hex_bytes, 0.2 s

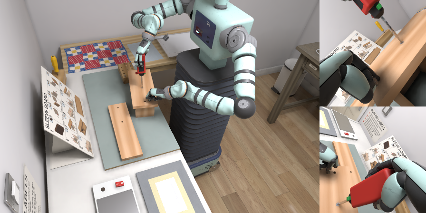R -50 724 1031, 0 100 -7, -62 -6 -78, 25, tips -14 21 97, 22 52 103, 9 65 104. L -5 879 931, -35 92 15, 92 37 -13, 0, tips 18 -37 68, 14 -43 105, 5 -36 62. Base. Camera 1867, 3 70 71, 100 -5 0

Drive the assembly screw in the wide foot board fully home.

7F780B7AD800800800DE88008008008008008008008008007FD7FD803800800800FFF800800800800800800800800800800800800
